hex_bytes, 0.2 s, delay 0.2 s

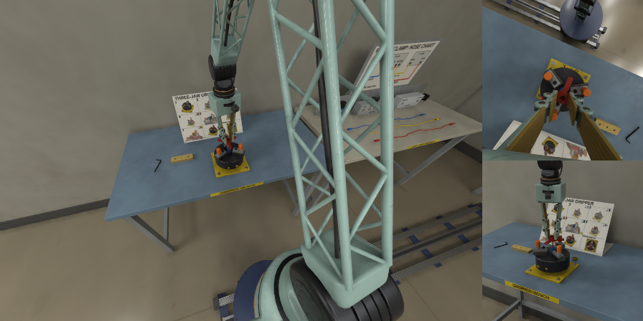R -70 548 656, 0 100 1, -86 0 -51, 29. Camera 745, 0 74 67, 100 0 0

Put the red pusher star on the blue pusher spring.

7FF803839800800800FDF
